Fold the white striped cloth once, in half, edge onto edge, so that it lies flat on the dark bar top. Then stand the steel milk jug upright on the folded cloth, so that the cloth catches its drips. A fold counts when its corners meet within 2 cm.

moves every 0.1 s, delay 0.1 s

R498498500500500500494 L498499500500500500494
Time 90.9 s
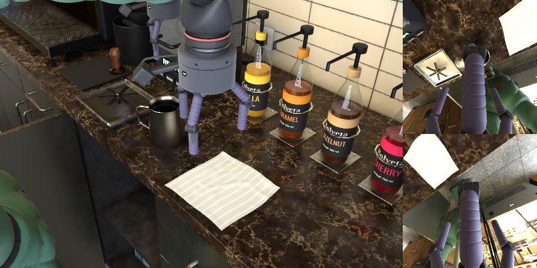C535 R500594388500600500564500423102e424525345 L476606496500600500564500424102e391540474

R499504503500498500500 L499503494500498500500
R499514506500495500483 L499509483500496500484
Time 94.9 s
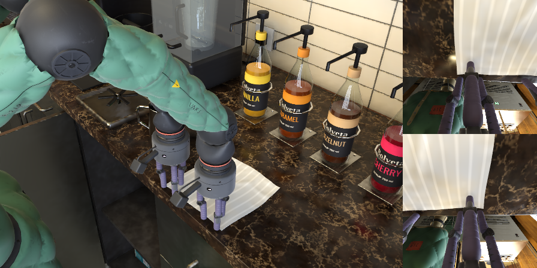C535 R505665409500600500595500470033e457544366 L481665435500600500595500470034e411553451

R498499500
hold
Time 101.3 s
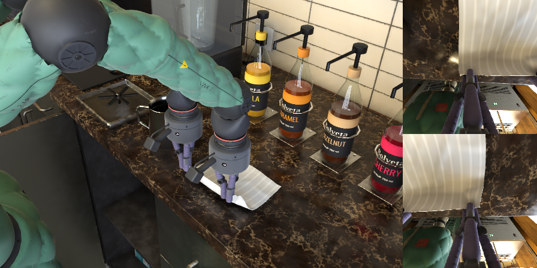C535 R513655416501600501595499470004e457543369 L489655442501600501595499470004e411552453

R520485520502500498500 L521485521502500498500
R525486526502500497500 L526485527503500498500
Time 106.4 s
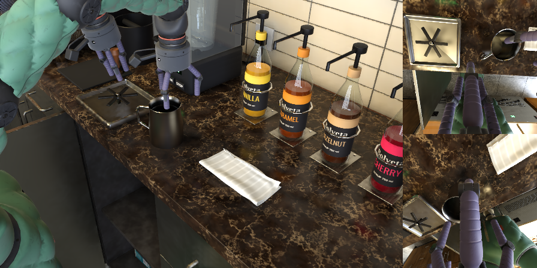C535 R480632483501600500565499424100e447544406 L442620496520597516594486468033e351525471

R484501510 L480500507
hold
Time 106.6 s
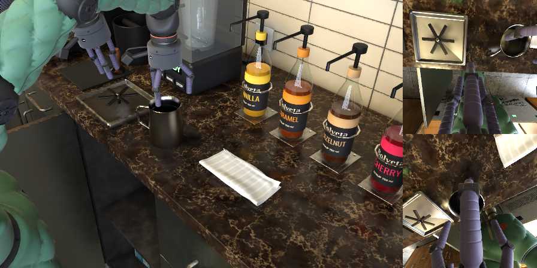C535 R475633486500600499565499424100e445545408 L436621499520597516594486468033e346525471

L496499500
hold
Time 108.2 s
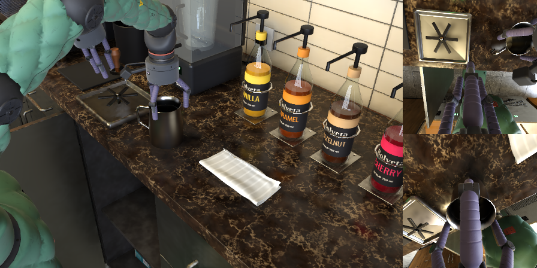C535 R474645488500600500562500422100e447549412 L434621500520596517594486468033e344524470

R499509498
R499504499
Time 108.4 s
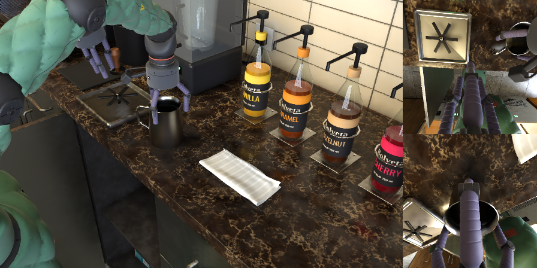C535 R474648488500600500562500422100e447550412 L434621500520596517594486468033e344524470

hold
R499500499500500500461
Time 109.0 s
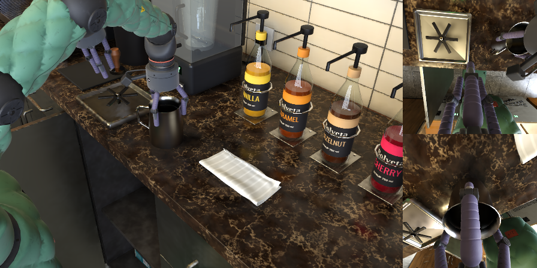C535 R473649488500600500562500422085e447551413 L434621500520596517594486468033e344524470

hold
hold
hold
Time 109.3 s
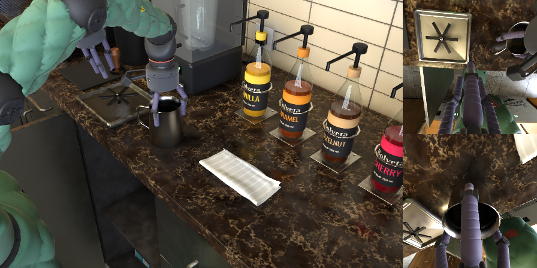C535 R474649488500600500562500422085e447551413 L434621500520596517594486468033e344524470

R500493499
R500487498
R502480498
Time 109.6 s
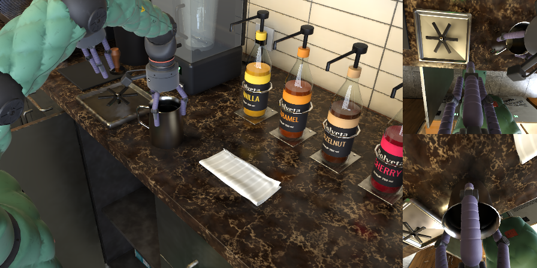C535 R474649488500600500562500422085e447550412 L434621500520596517594486468033e344524470

R503475496
R506475493
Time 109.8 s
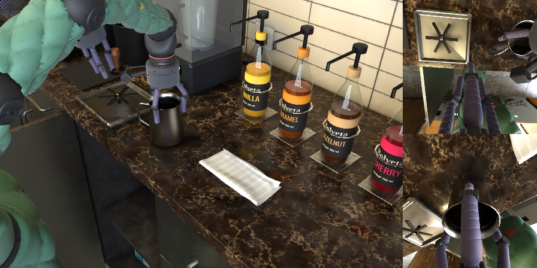C535 R474646487500600500562500422085e447550412 L434621500520596517594486468033e344524470

R508477492
R507484493
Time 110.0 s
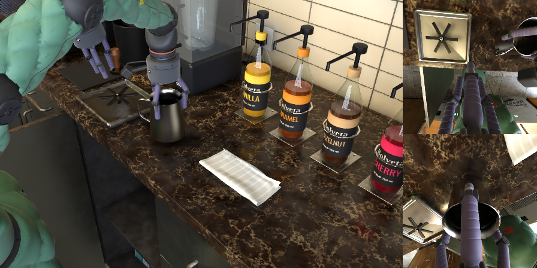C535 R475642487500600500562500422085e447548410 L434621500520596517594486468033e344524470

R504491495
hold
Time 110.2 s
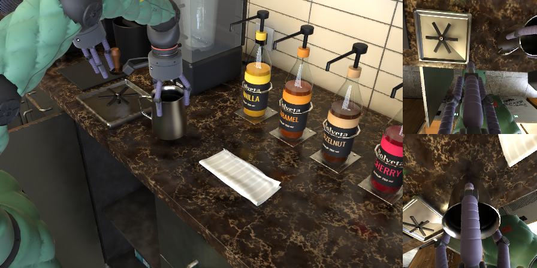C535 R476640486500600500562500422085e447547409 L434621500520596517594486468033e344524470

hold
hold
R509497491
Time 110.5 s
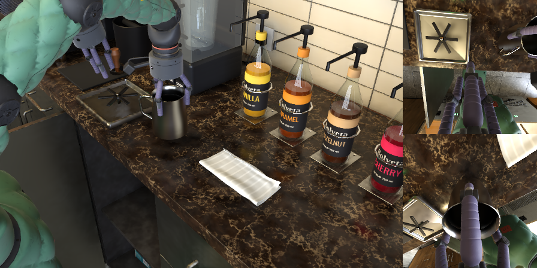C535 R476640485500600500562500422085e447547409 L434621500520596517594486468033e344524470

R520496482
R534495470
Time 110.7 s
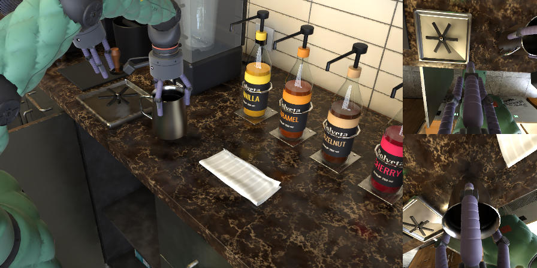C535 R477639485500600500562500422085e447547408 L434621500520596517594486468033e344524470

R543494462
R549494458
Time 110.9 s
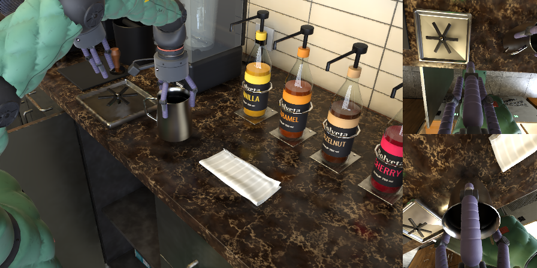C535 R481639481500600500562500422085e449546406 L433621500520596517594486468033e344524470

R551495456
R552495455
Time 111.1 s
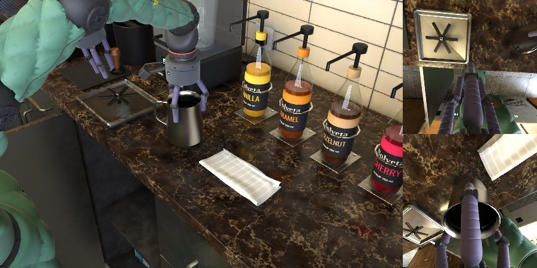C535 R489639475500600500562500422085e452546402 L434621500520596517594486468033e344524470

R552497455
R552498455
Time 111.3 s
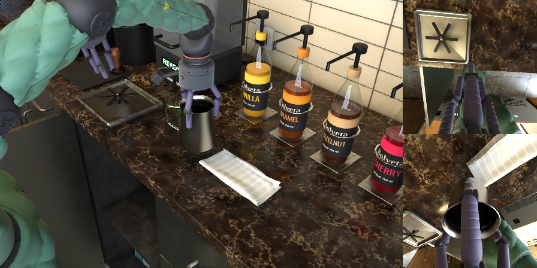C535 R497638468500600500562500422085e455546398 L434621500520596517594486468033e344524470

R551500456
R546504460
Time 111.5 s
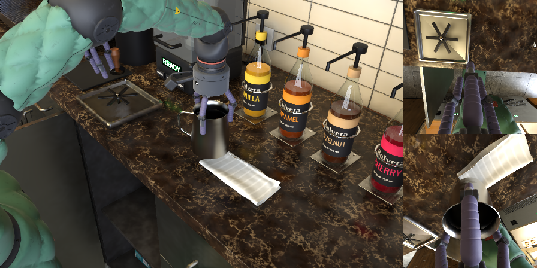C535 R506638461500600500562500422085e457547394 L434621500520596517594486468033e344524470

R539508465
R528515474
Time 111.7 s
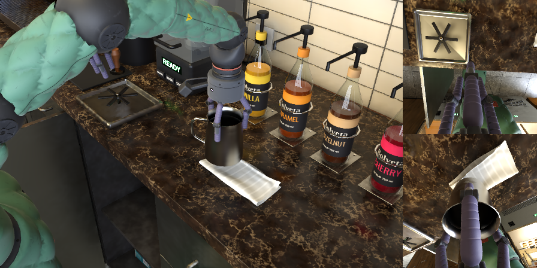C535 R514639455500600500562500422085e460548391 L434621500520596517594486468033e344524470

R519518483
R510519490
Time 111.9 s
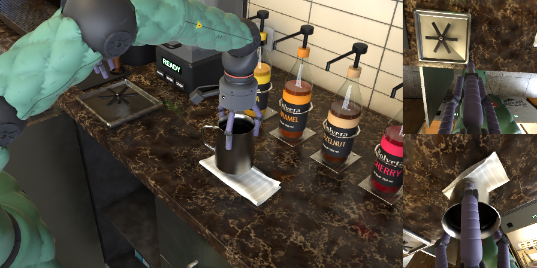C535 R519641450500600500562500421085e463549389 L434621500520596517594486468033e344524470

R504517495
R500513498
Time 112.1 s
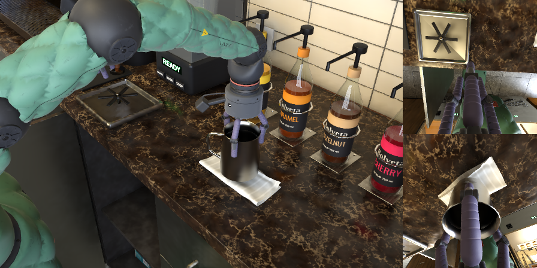C535 R522644448500600500562500422085e464551389 L434621500520596517594486468033e344524470

R499510499
hold
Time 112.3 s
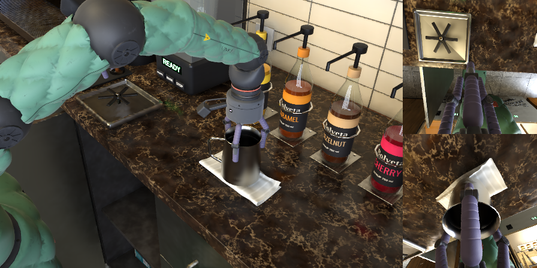C535 R522647448500600500562500422085e465552389 L434621500520596517594486468033e344524470

hold
hold
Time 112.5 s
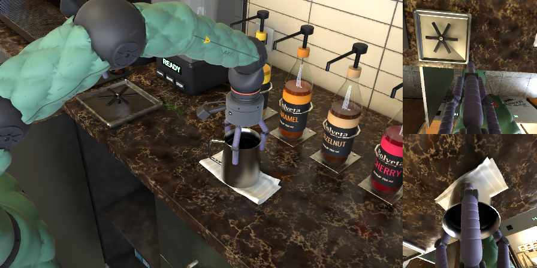C535 R522648448500600500562500422085e465553390 L434621500520596517594486468033e344524470

hold
R498500499500500500517
hold
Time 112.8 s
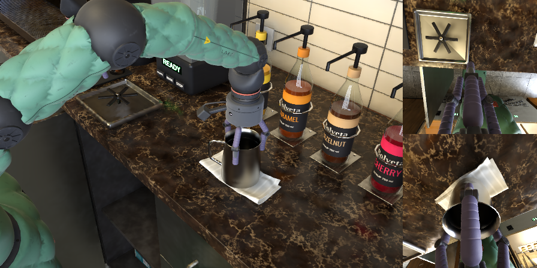C535 R522648447500600500562500422085e465553390 L434621500520596517594486468033e344524470

hold
R499500500
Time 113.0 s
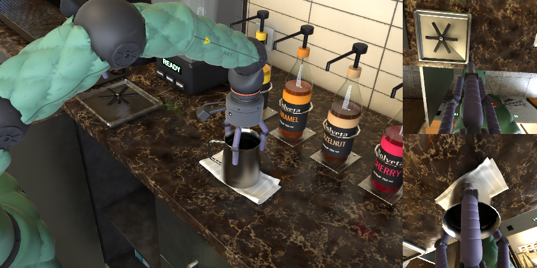C535 R522649447500600501562500422085e465552389 L434621500520596517594486468033e344524470

hold
hold
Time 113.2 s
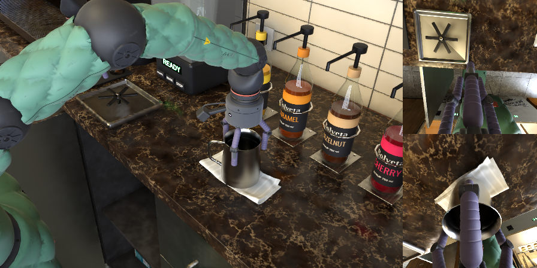C535 R522649447500600500562500422097e465553389 L434621500520596517594486468033e344525470

hold
R499492499
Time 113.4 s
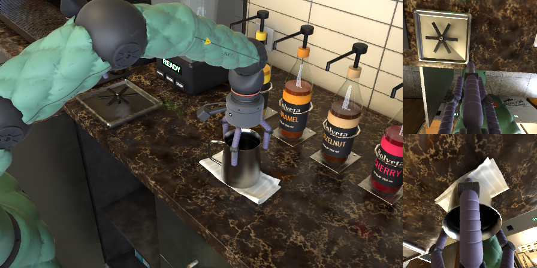C535 R522649448500600500562500422102e466553390 L434621500520596517594486468033e344524470

R499482499
R499467499
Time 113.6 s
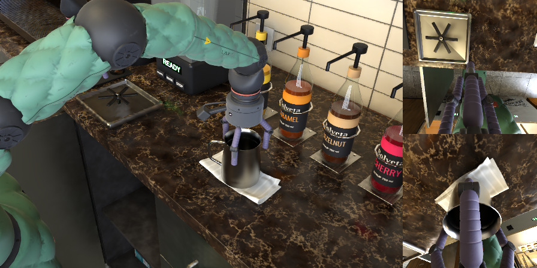C535 R522648448500600500562500422102e466553390 L434621500520596517594486468033e344524470

R498452499
R498442498
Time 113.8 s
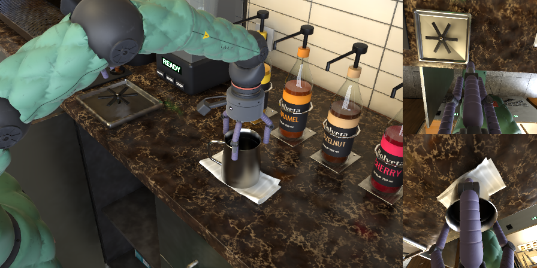C535 R522643447500600500562500422102e465551389 L434621500520596517594486468033e344524470

R496437496
R491442487
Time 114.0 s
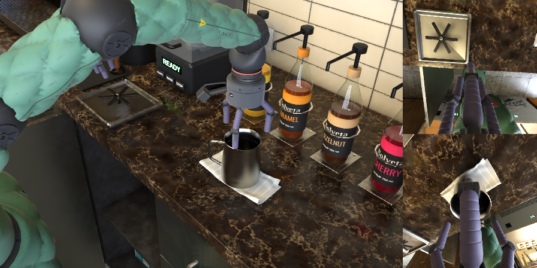C535 R522637447500600500562500422102e463548388 L434621500520596517594486468033e344524470

R483451474
R478463465
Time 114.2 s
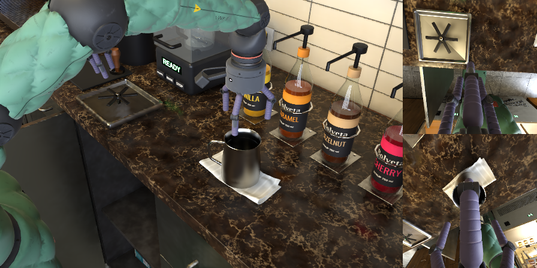C535 R521625445501600500562500422102e460545386 L434621500520596517594486468033e344524470

R476473463
R481483471
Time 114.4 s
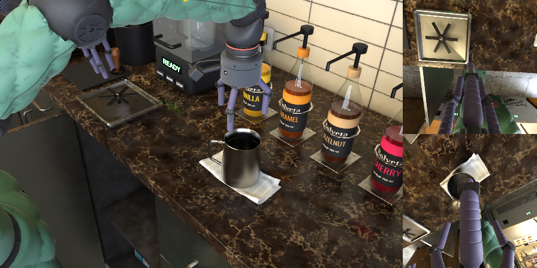C535 R517619440501600501562500422102e456540381 L434621500520596517594486468033e344524470

R488491483
R494496492
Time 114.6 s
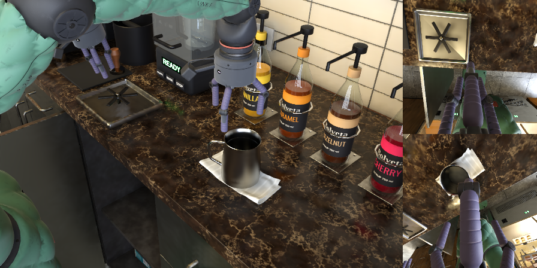C535 R514617435501600501562500422102e453537376 L433621500520596517594486468033e344524470

hold
hold
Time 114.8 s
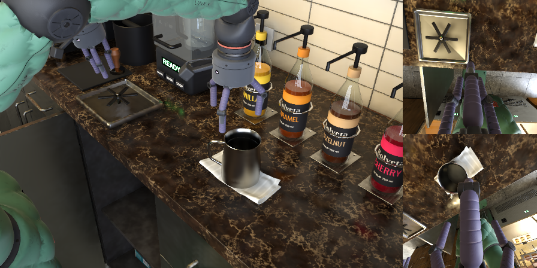C535 R514617434500600500562500422102e452536374 L434621500520596517594486468033e344525470

R499498499
hold
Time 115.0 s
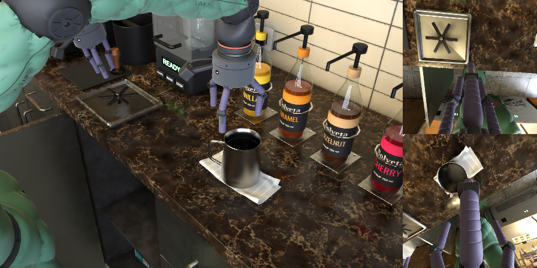C535 R514617434500600500562500422102e452536374 L434621500520596517594486468033e344525470

hold
hold
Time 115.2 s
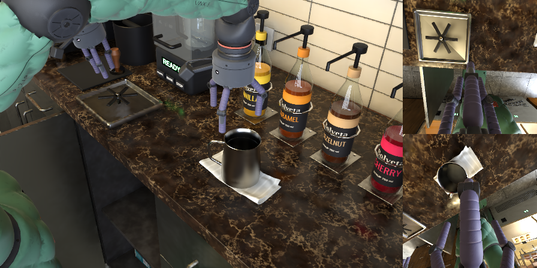C535 R514617434500600500562500422102e452536374 L434621500520596517594486468033e344525470

hold
hold
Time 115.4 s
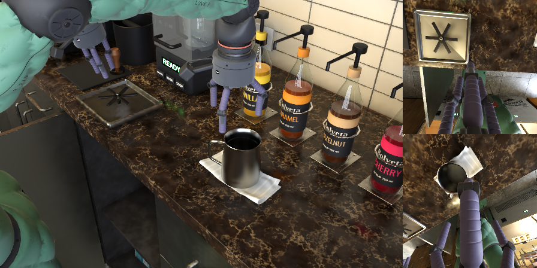C535 R514617434500600500562500422102e452536374 L434621500520596517594486468033e344525470

hold
hold
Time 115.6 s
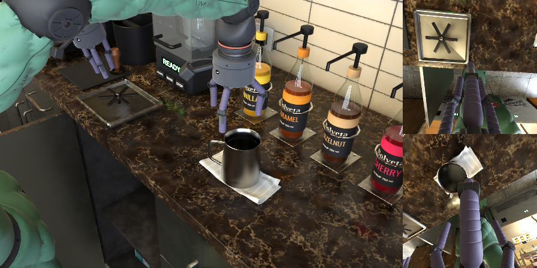C535 R514617434500600500562500422102e452536374 L434621500520596517594486468033e344525470

hold
hold
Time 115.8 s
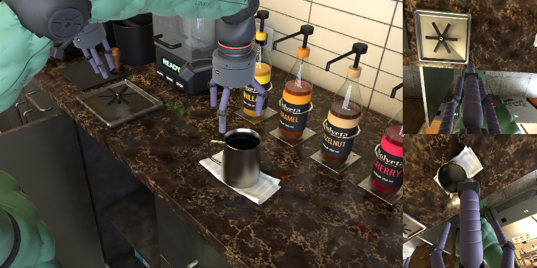C535 R514617434500600500562500422102e452536374 L434621500520596517594486468033e344525470

done
